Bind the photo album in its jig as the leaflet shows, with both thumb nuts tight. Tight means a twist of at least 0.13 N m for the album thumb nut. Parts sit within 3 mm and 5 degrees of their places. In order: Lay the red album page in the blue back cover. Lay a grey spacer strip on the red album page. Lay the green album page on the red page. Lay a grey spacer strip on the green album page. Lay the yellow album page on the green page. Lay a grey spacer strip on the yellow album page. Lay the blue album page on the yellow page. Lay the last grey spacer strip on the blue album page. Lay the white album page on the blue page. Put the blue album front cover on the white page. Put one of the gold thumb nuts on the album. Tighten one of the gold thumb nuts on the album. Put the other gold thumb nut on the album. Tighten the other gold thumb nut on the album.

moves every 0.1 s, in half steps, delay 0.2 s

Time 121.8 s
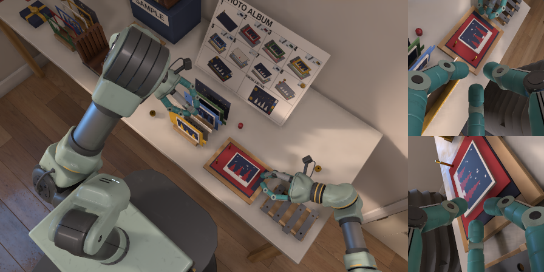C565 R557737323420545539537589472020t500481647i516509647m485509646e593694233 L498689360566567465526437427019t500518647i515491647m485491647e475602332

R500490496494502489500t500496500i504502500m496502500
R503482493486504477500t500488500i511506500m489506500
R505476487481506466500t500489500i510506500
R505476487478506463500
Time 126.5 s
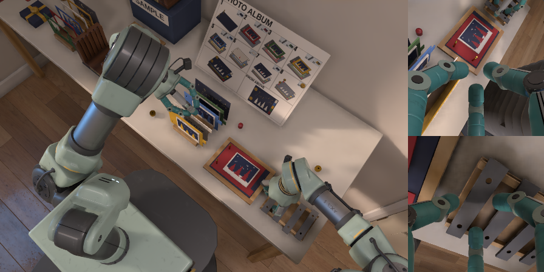C565 R564739308500600500576500435041t500471647i525514647m475514647e594662248 L498689361566567465526437427019t500518647i515491647m485491647e475602332

R496508500
R496506500
hold
hold
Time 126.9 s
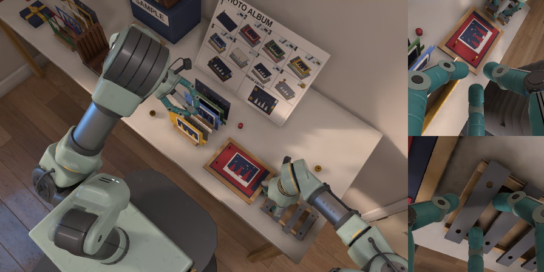C565 R564741309500600500576500435041t500471647i525514647m475514647e594663248 L498689361566567465526437427019t500518647i515491647m485491647e475602332

hold
Rt500501500i499500500m501500500
Rt500505500i495498500m504498500
hold
Rt500505500i495497500m504497500
